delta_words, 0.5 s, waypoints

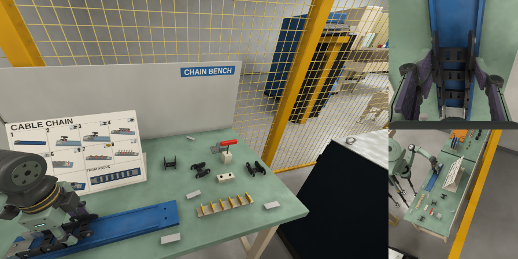R -331 436 199, -3 100 9, 25 10 -96, 55. Base. Head -20 31. Camera 502, 0 52 85, 100 0 0

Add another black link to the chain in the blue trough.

R down 23 away 2 tipnear 5 tipright 1 close 10 B500500500
